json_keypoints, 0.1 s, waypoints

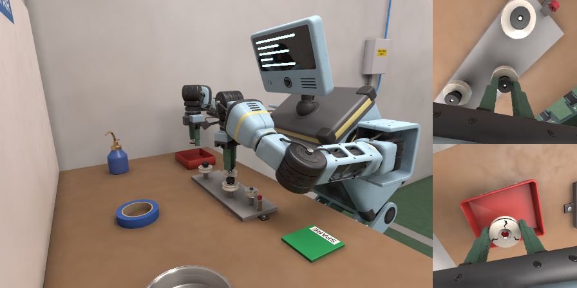R 485 -311 946, 0 1 -100, -1 100 1, 48. L 473 -2 933, 0 -1 -100, -84 -54 0, 24. Base. Camera 843 721 1223, -39 -88 -26, -91 41 -3
{"right": {"points": [484.8, -312.1, 1066.3, 485.0, -345.3, 946.0, 484.2, -277.2, 946.5]}, "left": {"points": [473.0, -0.9, 1053.4, 454.7, -13.3, 933.4, 491.4, 10.2, 933.3]}, "base": [0.0, 0.0, 0.000]}

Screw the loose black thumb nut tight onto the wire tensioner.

{"right": {"points": [484.5, -311.1, 1066.8, 485.4, -342.3, 946.7, 483.6, -278.3, 947.0]}, "left": {"points": [472.8, -0.7, 1053.4, 456.5, -11.7, 933.5, 489.1, 9.2, 933.4]}, "base": [-0.3, -0.4, 0.000]}
